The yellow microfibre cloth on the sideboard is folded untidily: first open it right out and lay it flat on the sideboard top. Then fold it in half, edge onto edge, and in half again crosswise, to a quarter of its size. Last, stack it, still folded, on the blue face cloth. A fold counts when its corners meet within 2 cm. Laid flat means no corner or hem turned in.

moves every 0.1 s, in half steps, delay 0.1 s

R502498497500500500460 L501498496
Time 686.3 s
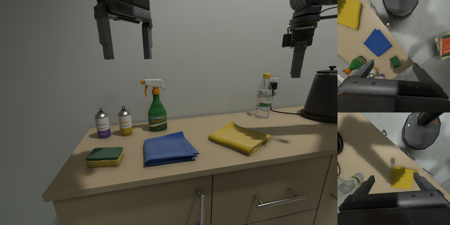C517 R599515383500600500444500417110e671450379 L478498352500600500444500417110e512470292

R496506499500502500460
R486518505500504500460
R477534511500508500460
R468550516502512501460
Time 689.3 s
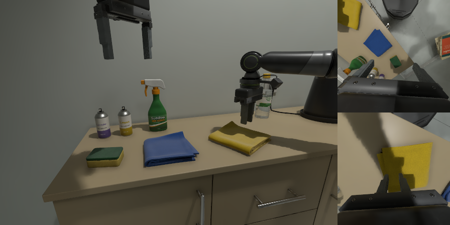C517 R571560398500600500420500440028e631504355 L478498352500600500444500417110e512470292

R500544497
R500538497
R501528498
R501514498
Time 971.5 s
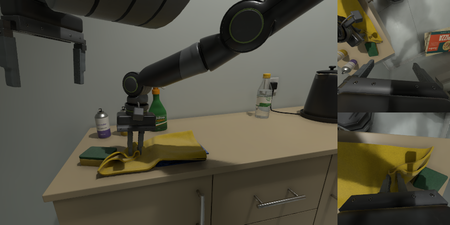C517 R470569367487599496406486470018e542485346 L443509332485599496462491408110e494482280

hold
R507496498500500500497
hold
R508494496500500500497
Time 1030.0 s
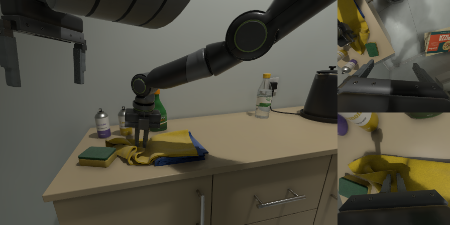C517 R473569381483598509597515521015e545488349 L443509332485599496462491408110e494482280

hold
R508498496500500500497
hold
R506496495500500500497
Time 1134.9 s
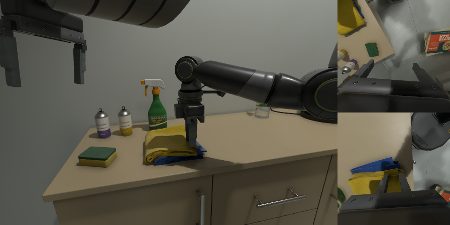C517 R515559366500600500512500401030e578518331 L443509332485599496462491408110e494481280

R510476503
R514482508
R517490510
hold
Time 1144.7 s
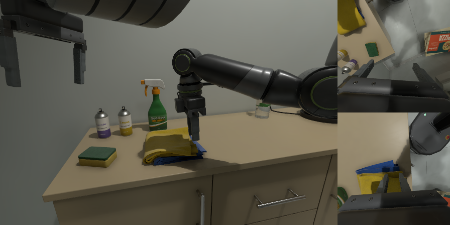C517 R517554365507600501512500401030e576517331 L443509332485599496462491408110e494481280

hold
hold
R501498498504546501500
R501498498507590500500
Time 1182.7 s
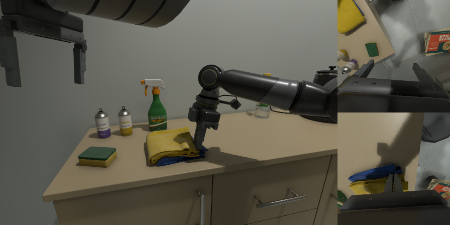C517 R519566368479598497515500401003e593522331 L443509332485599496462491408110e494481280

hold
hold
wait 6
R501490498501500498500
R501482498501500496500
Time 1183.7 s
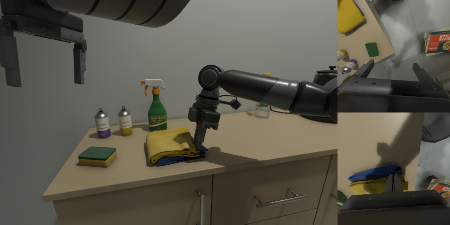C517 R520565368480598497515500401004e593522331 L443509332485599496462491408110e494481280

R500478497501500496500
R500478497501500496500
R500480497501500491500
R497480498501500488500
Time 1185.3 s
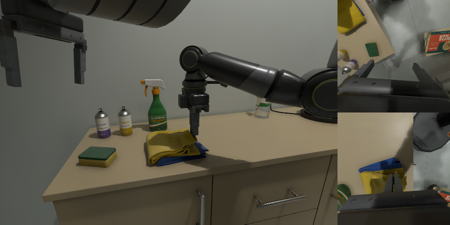C517 R517553369501600500515500401003e579517334 L443509332485599496462491408110e494481280

R494482501503500490500
R496482499501500491500
R494482501501500491500
R496484499501500491500
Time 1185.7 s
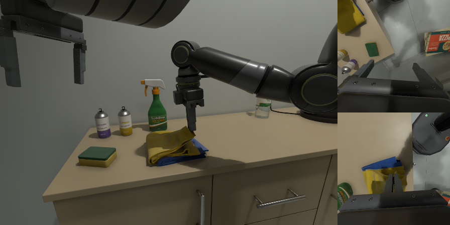C517 R516550369509600502515500401003e574515335 L443509332485599496462491408110e494481280

R497490498
hold
hold
hold
R501502498500500507500
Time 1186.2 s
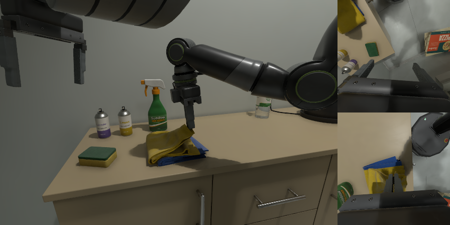C517 R515549369510599502515500401003e572514335 L443509332485599496462491408110e494482280

R500506497498500513500
R499512494496500522500
R498514493496500526500
R499516494495500531500
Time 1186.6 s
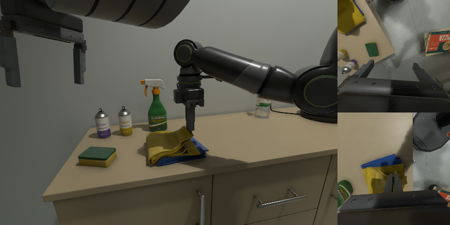C517 R514551368496600499515500401003e579517334 L443509332485599496462491408110e494482280

R498516493494500532500
R499514492495500531500
R498512493497500528500
R499508494496500522500
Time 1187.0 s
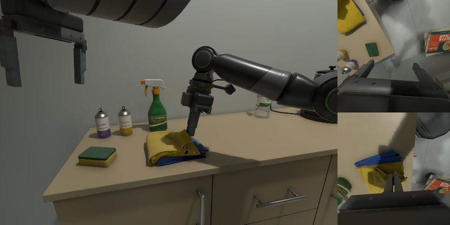C517 R514555367473596496515500401003e590521333 L443509332485599496462491408110e494481280

R499504494497500515500
R500502497
R501502498500500503500
hold
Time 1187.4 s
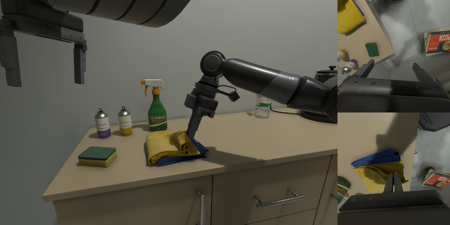C517 R513556367466594494515500401003e593522333 L443509332485599496462491408110e494481280

hold
R500502497
R496508495499500502500
R496512495499500504500
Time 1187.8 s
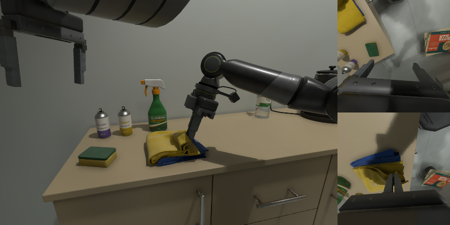C517 R513557367466594494515499401003e593522332 L443509332485599496462491408110e494481280

R498512493
R498510493500500503500
R496510495500500503500
hold
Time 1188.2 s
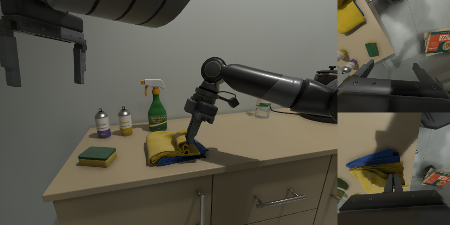C517 R512560366463593494515500401003e594522331 L443509332485599496462491408110e494481280

hold
hold
R501502498498500506500
R501506498497500510500
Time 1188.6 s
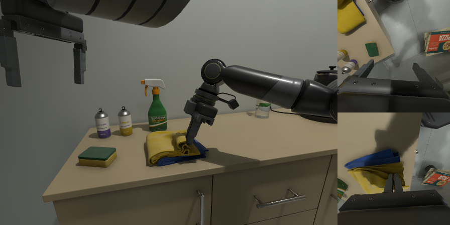C517 R512560366461592494515499401003e595523331 L443509332485599496462491408110e494481280

R503508500498500513500
R501508498498500513500
R500510497498500513500
R500510497498500513500
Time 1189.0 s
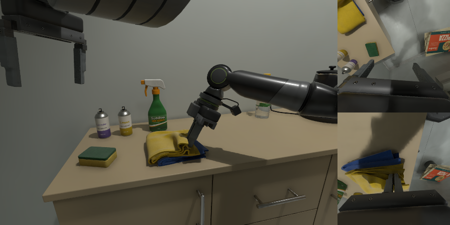C517 R512563366453588492515499401003e600523331 L443509332485599496462491408110e494481280

R501508498499500512500
R503506500500500510500
R501504498500500507500
R501500498
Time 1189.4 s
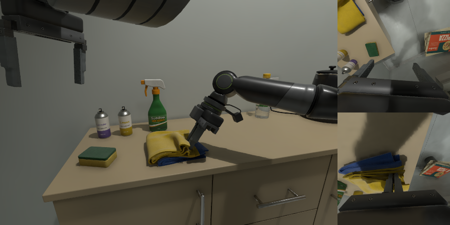C517 R512564366446584491516500401003e603524331 L443509332485599496462491408110e494481280

hold
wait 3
R503500500
R506500499
R508500499
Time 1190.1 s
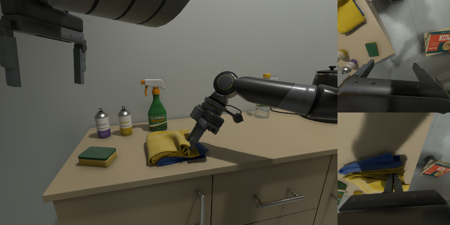C517 R512564366446584491516500401003e604524331 L443509332485599496462491408110e494481280

R508498499
R508498499
R508498499
hold
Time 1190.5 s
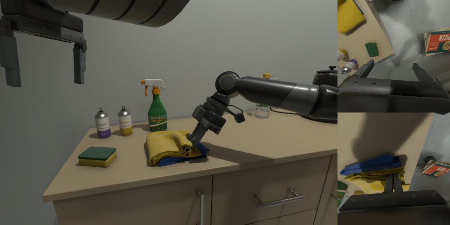C517 R514564366446584491516500401003e605524331 L443509332485599496462491408110e494481280

hold
hold
R495500496
R491500496
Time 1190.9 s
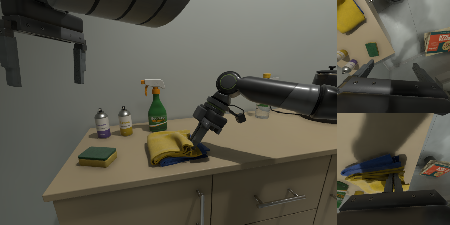C517 R514564366446584491516500401003e605524331 L443509332485599496462491408110e494481280

R488498496
R488498496
R489498495
R491498496
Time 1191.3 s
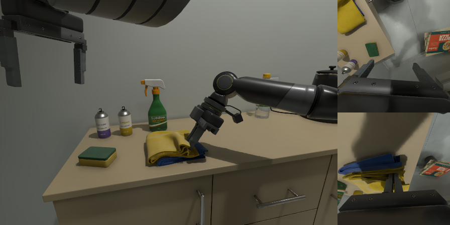C517 R511564366446584491516500401003e602524330 L443509332485599496462491408110e494481280

R491498496
R491498496
R492498497
hold
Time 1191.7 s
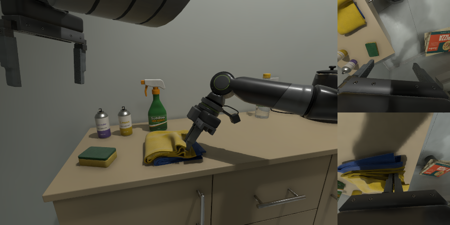C517 R509564365446584491516500401003e601524330 L443509332485599496462491408110e494481280

hold
hold
L509506501502494497460
L516514505503488492460
L524522508504482488460
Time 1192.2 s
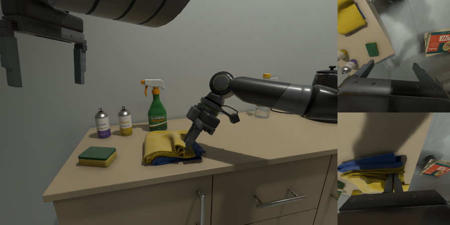C517 R509564365446584491516500401003e600524330 L444510332487599497465492407110e494482280

L531526512509476484500
L535530516510472483500
L535532516509470481460
L535532516509470481460
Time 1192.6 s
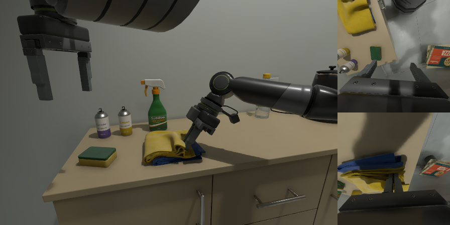C517 R509564365446584491516500401003e600524330 L451516336499600501483501401080e495483280

L535532516511470481460
L535530516511470481460
L534530515510472483470
L533530516510472483500
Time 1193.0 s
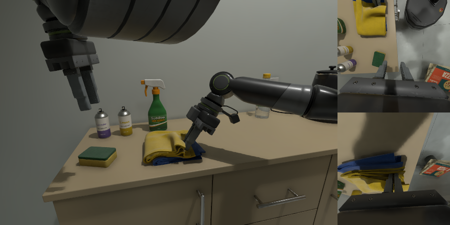C517 R509564365446584491516500401003e600524330 L458524340512599510507509401022e497486279

L534532518509470481500
L534530518509470481500
L534530518510470483500
L533530516511472481500
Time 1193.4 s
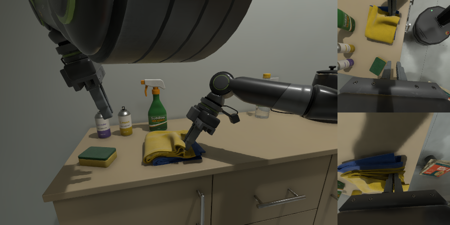C517 R509564365446584491516500401003e600524330 L465531344522595520531513406014e500490277

L533530516511472481500
L531530518510470483500
L533530519510470483500
L533528516509470481500
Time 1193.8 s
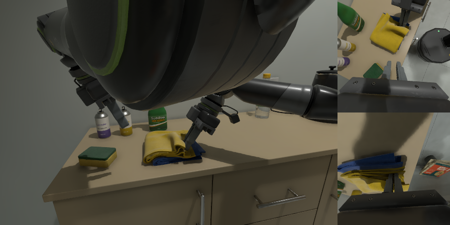C517 R509564365446584491516500401003e600524330 L472538349529590533553514416014e504496274

L531528518509472481500
L531530518510472483500
L531530518510470483500
L530528517510470483500
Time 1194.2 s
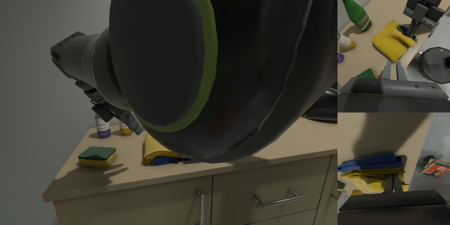C517 R509564365446584491516500401003e600524330 L479545354533583546572510431014e510501272

L530528517510470483500
L528528516510472483500
L525524516509474484500
L519518511507480488500
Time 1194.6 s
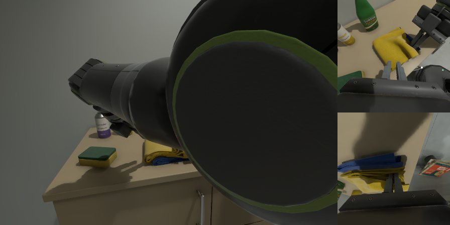C517 R509564365446584491516500401003e600524330 L485552358531574559586503450014e516506269

L514512508504488491500
L509506501502494497500
hold
hold
